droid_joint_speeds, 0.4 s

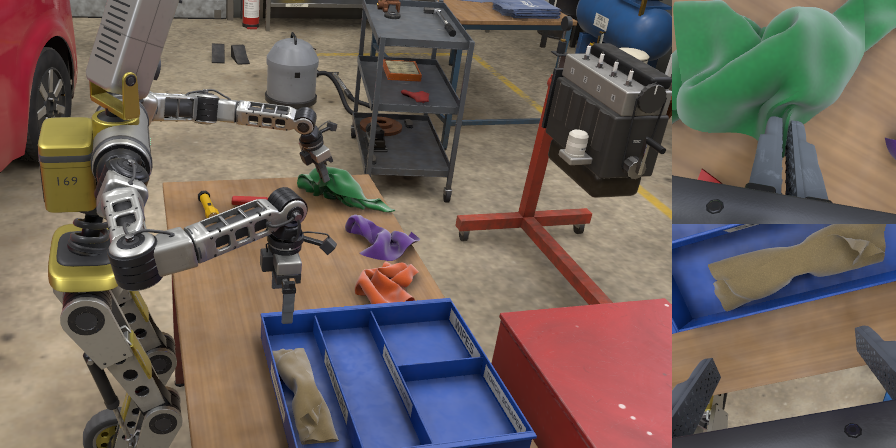R joints 68 89 -57 107 93 -101 19, 348 -450 232, -1 0 -100, -1 -100 0, 110. L joints 68 41 -69 63 59 -70 38, 626 355 98, 36 11 -92, 29 -96 0, 5. Torso joints 432. Base. Camera 89 -1706 1130, 24 84 -49, 97 -23 7

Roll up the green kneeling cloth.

[0.00, 0.00, 0.00, 0.00, 0.00, 0.00, 0.00, 0.00, 0.20, 0.20, -0.02, 0.35, 0.09, -0.21, 0.03, 0.94, 0.000, 0.000, 0.000, 0.000]
